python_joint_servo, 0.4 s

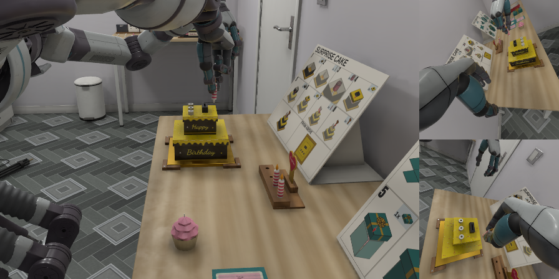R joints -16 124 65 124 101 -49 15, 635 -114 991, 0 0 -100, 63 78 0, 0, tips 22 45 152, 24 72 155, 9 56 78. L joints 99 49 -31 104 94 -95 -21, 716 240 1004, 0 0 -100, -37 93 0, 68, tips 22 -14 153, 30 -102 155, 6 -102 154. Torso joints 272. Base. Camera 487 -1012 1239, 14 91 -40, 99 -15 0
right.servo_j([-0.285, 2.162, 1.128, 2.164, 1.762, -0.849, 0.262])
right.gripper.move(0.000)
right.move_thumb(0.022, 0.045, 0.152)
right.move_index(0.024, 0.072, 0.155)
right.move_middle(0.009, 0.056, 0.078)
left.servo_j([1.726, 0.847, -0.545, 1.807, 1.635, -1.657, -0.361])
left.gripper.move(0.068)
left.move_thumb(0.022, -0.014, 0.153)
left.move_index(0.030, -0.102, 0.155)
left.move_middle(0.006, -0.102, 0.154)
torso.move(0.272)
base.move(0.000, 0.000, 0.000)

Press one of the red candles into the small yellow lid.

right.servo_j([-0.254, 2.234, 1.140, 2.244, 1.685, -0.828, 0.471])
right.move_thumb(0.025, 0.060, 0.148)
right.move_index(0.027, 0.057, 0.149)
left.move_thumb(0.021, -0.014, 0.153)
